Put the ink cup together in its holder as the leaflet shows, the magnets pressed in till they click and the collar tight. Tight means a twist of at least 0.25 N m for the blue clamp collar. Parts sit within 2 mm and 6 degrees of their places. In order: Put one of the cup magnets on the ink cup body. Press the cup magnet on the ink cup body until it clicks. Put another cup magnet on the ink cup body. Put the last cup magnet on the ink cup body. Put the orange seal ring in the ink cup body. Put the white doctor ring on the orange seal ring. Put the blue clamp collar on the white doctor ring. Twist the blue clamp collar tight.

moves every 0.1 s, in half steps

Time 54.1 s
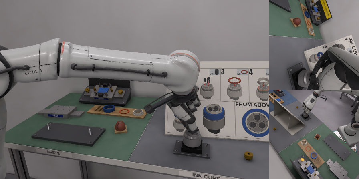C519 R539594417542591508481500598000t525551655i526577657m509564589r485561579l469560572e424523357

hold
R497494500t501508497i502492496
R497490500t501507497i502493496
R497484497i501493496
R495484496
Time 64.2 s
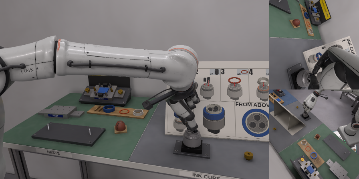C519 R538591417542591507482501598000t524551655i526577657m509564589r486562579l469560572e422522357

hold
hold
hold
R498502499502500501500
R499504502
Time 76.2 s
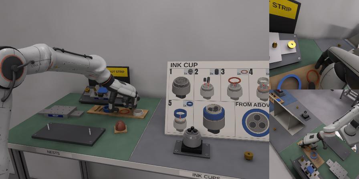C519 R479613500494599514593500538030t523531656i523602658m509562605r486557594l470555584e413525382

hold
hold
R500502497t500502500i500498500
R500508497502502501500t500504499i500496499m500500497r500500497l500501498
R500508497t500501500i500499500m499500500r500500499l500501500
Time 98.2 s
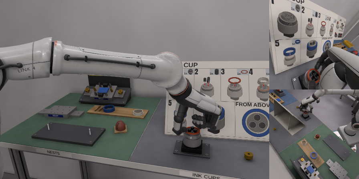C519 R541598417494599514593500537023t524535655i524599656m509562601r486558590l470556581e419521358

Rt500498500i500502500
Rt499497500i499503502
Rt499495504i499503504m500500502r500500502l500500501
Ri499502503m500500503l500500502
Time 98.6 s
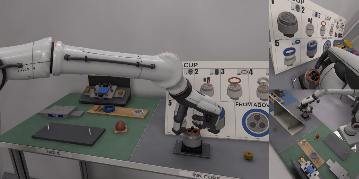C519 R541598417494599514593500537029t523532656i523602659m509562602r486558591l470556582e419521358

Rm500500503r500499502
Rr500499502l500499502
Rm500500501
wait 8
R498496499498498499500
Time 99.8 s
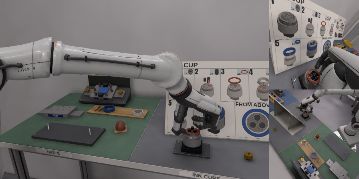C519 R541598417494599514593500537031t523530658i523603660m509562605r486557594l469555585e419521358

R498494499498496499500
R498490499500490500500
R500490497500482500500
R501492498500474500500
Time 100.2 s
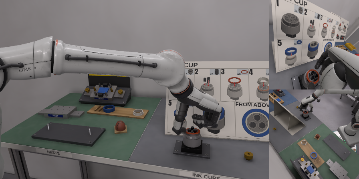C519 R541596417493599513590500545031t523530658i523603660m509562605r486557594l469555585e420522358

R500492500502468501500
R500496500502466501500
R501498498500464500500
R500498500502464501500
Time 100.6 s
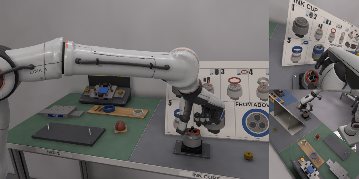C519 R541595417490599511575500566031t523530658i523603660m509562605r486557594l469555585e426523359

R498498499502464501500
R498500499502464501500
R500500500502466501500
R500500500500466503500
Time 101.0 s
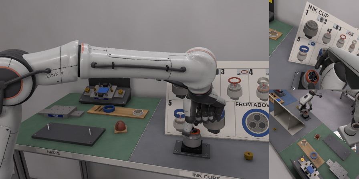C519 R541595417488599509557500582031t523530658i523603660m509562605r486557594l469555585e434526359

R498500499499464502500
R498500499500464500500
R500500500502464501500
R499502502500466503500
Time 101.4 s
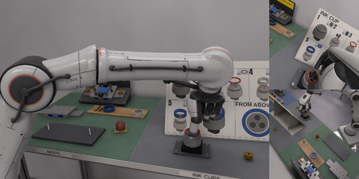C519 R541595417487599505530499596031t523530658i523603660m509562605r486557594l469555585e444531360

R498504499499468502500
R497506500499472502500
R498508499500480503500
R498506499500488503500
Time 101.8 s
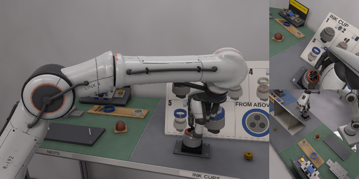C519 R541597417485599502509500600031t523530658i523603660m509562605r486557594l469555585e451536362

R498504499499494502500
R497506500
R497506500
R497504500
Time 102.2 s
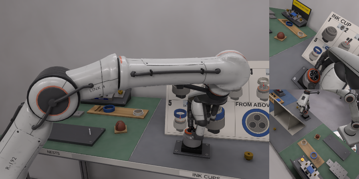C519 R541598417485599501506500600031t523530658i523603660m509562605r486557594l469555585e453537362

R498504499
R497502497
hold
R498496496
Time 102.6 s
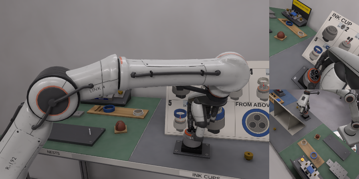C519 R541599417485599501506500600031t523530658i522603660m509562605r486557594l469555585e453537362

R498496496
R498498496
R497498497
R497496500
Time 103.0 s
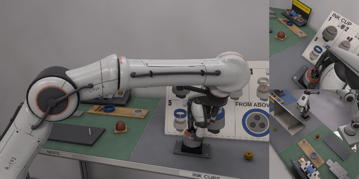C519 R541599416485599501507500600031t523530658i522603660m509562605r486557594l469555585e453537362

R497496503
R499494502
R497492500
hold
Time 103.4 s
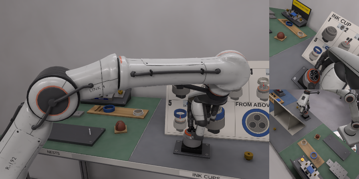C519 R541598417485599501507500600031t523530658i522603660m509562605r486557594l469555585e453537362

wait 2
R498498499
hold
R498496499
R497492500
R494486501
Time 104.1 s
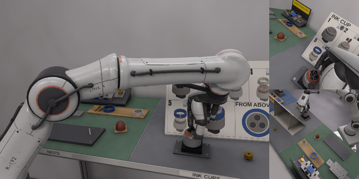C519 R541597417485599501507500600031t523530658i522603660m509562605r486557594l469555585e453537362

R487482500501498498500
R469474503502496494500
R452468505503496490500
R441464506505496484500
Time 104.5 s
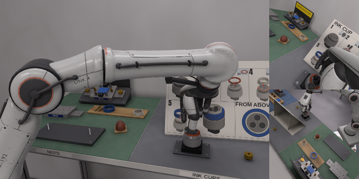C519 R534592418490600502504498600031t523530658i522603660m509562605r486557594l469555585e445532361

R441464503508494478500
R465462492509496474500
R498462480509500474500
R527466473506504477500
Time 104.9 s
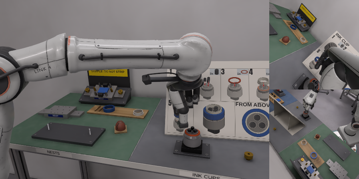C519 R530584416510599508502491600031t523530658i522603660m509562605r486557594l469555585e429524358

R543472473505506481500
R542480477503506487500
R530488486501504493500
R513494493
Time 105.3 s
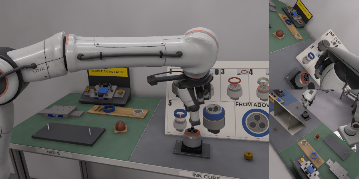C519 R539581412518598510504490599031t523530658i522603660m509562605r486557594l469555585e429524356

hold
hold
hold
Rt500499501i500502502m500500501
Rt501493508i501512511m499501516
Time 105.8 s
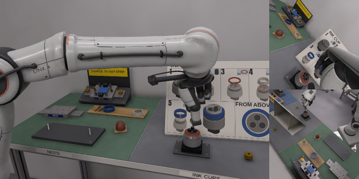C519 R539581412518598509504490599033t523529660i522605662m509561607r486557594l469555585e429524356

Rt504476517i504528518m498516546
Rt498464515i509537513m499558565
Rt500467506i508524504m501575550
Rt499482500i506508500m502557520
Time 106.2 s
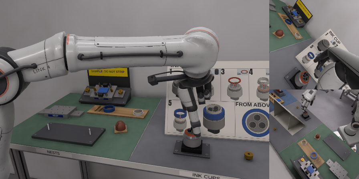C519 R539581412518598509504490599116t523492677i530643678m507616676r486557594l469555585e429524356

Rt499494499i503505498m501529501
Rt498497499m501515499
hold
hold
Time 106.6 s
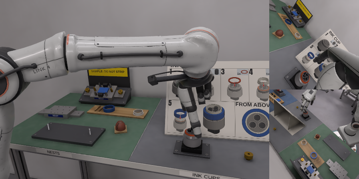C519 R539581412518598509504490599136t522484675i533642679m509649678r486557594l469555585e429524356

hold
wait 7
R491494508500502500500t500510502i501501499m500496500
R479490516500504500500t500516502i501495499m500490500
R459488531502508501500t500516501i501494499m500488500
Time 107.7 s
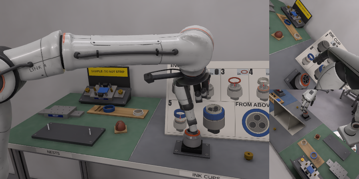C519 R536580414518598509507490599120t522497677i533637680m509642678r486557594l469555585e427524357

R443486544503512503500t499511500m500488500
R429486556505514504500t499511500i500493499m500488500
R418490562505514504500t500512500i500490499m500488500
R416494566505514504500t500512500i500490500m500488500
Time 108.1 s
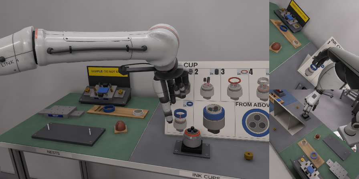C519 R523578425516598510516488598096t521510677i534628678m509627678r486557594l469555585e413520356

R413494569506516505500t500510500i500489500m500488500
R415496570506516505500t500509500i500487500m500488500
R418496572507516503500t500501500i500488500m500495500
R425496576507516503500t500501500i500495500m500495500
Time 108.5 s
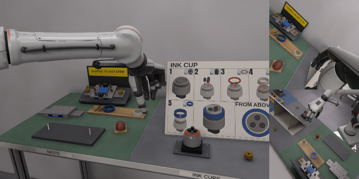C519 R503578443514598511531485594071t521520677i534611678m509614678r486557594l469555585e400519352

R432498581507516503500t500502500i500497500m500496500
R447498588507516503500
R461500595510516503500t500504500i500496500l501501499
R482504599510516503500t500501500i500499500l501500500
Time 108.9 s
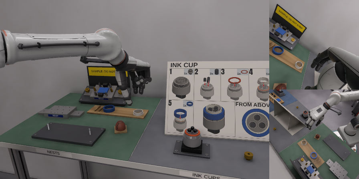C519 R492578463513598514543482588064t521524677i534608678m509610678r486557594l470556584e398519350

R500510598510518500500i500501500
R510524596510518500500
R512538590510516500500
R508548573511516499500
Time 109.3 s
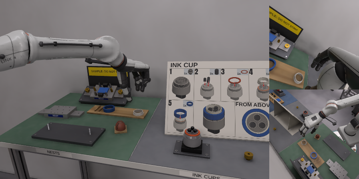C519 R494584483513598517555478581065t521523677i534610678m509610678r486557594l470555584e407520360

R501550555510514498500
R498542534507510498500
R499530517506506499500
R501514506
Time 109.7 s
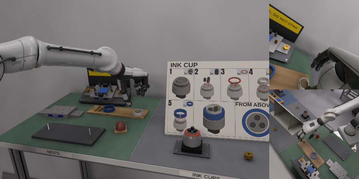C519 R493592490515597520560475576065t521523677i534610678m509610678r486557594l470555584e409521365

hold
hold
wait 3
R501498496
hold
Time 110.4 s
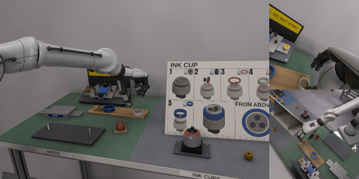C519 R493592490515597521560474576065t521523677i534610678m509610678r486557594l470555584e409521365

R501498496
hold
hold
hold
R502506501496500502500
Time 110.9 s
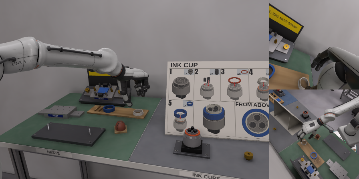C519 R494592490515597520560475576065t521523677i534610678m509609678r486557594l470555584e409521365

R503514503492500506500
R505526507487500510500
R508534509483500512500
R508542512480500515500
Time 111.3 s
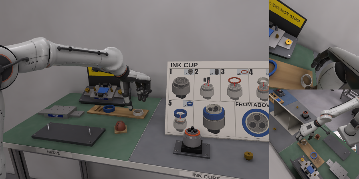C519 R494598491509599511561486578065t521523677i534610678m509609678r486557594l470555584e414522371

R507538511481500513500
R506528508487500510500
R505516504492500506500
R501506498495500503500
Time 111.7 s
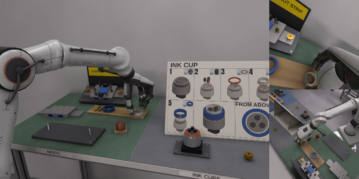C519 R495605493500600500562500579065t521523677i534610678m509610678r486557594l470555584e420526380

hold
hold
hold
R501506498t500503500i500497500m500497500
R501514498503500500500t500509500i500492500m500492500
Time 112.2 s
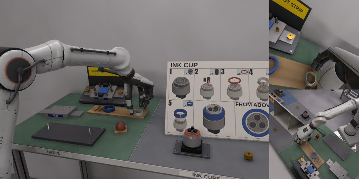C519 R495606493500600499562501579063t521524677i534609678m509609678r486557594l470555584e420526380

R500516500t500512500i500488500m500488500
R498512499t500511500i500489500m500489500
R500508497t500503499i500498499m500499499r500500499
Rt500507498i500497499m500498499r500501497l500501497
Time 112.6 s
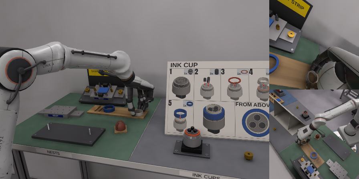C519 R495609493500600500562500579041t522535677i534597678m509598678r486557594l470555584e420526380

Rt501510497i499496499m500495498r500500496l501500496
Rr500500496l501501496
Rr500500496l501501496
Rt500508499r500500496l501501496
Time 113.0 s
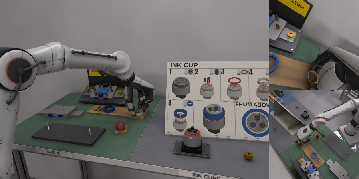C519 R496609493500600500562500579038t522537676i533596677m509598677r486557588l470556579e420526380

Rr499501496l500501497
Rr499501496l500501497
hold
Rt500509498m500495499r500501496l500501497
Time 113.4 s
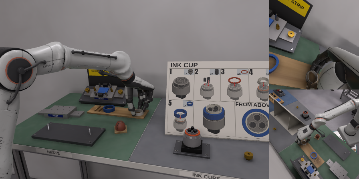C519 R496609493500600500562500579038t522537676i533596677m509598677r486558583l470558575e420526380

R498496499
R498490499
R500482497501500498500r499502499l500501499
R500478497
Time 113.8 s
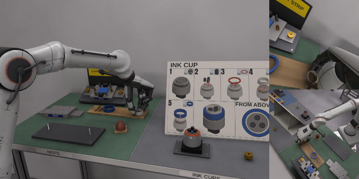C519 R495607493500600500562500579038t522537676i533596677m509598677r486559580l469559573e420526380

R500478497
R500480500r500502499
R500486500
hold
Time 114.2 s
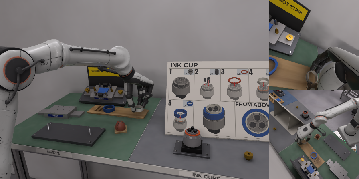C519 R496604493500600501562499579038t522537676i533596677m509598677r486561580l469560572e420526380

R500498497
hold
R500496497
R501488493
R503476484
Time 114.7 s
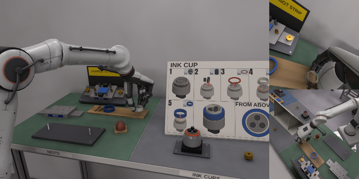C519 R496602492500600500562499579038t522537676i533596677m509598677r486561579l469560572e420526379

R501462467501500498500
R499452450503500497500
R493448430507500495500
R487454415508500494500
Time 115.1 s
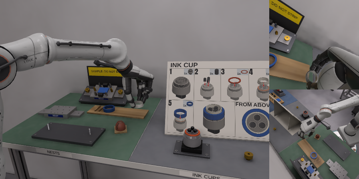C519 R495594483503600503562495579038t522537676i533596677m509598677r486561579l469560572e414522370

R487470405508500494500
R492482398507500495500
R508490398504500495500
R525490399
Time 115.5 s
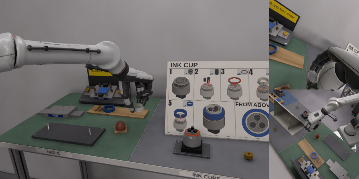C519 R495589462508599510561487578038t522537676i533596677m509598677r486561579l469560572e401519353

R546492409
R561490416
R570490423493500502500
R578488427493500502500
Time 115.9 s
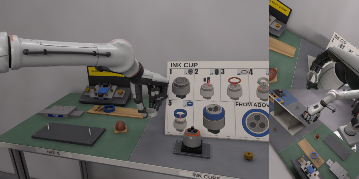C519 R509587442508599509561488578038t522537676i533596677m509598677r486561579l469560572e400519352

R581490432492500504500
R584490434492502504500
R585490437492502504500
R582490438493500502500m499494498
